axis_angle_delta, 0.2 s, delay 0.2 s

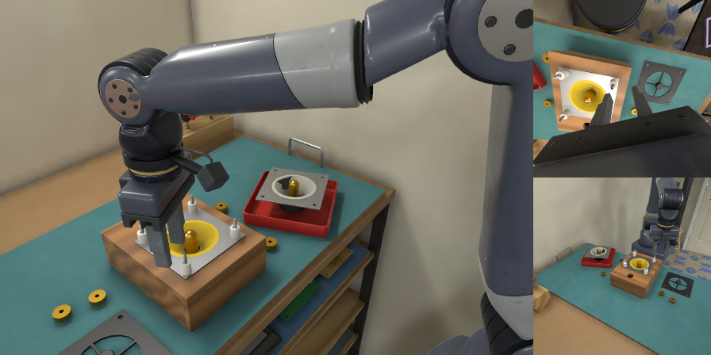R 452 242 147, -1 0 -100, -58 82 1, 37. Camera 67 421 511, 62 -58 -53, -68 -73 0

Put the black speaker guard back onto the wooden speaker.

position: -0.4 9.1 -0.9; rotation: -0.03 0.00 1.00 8.1
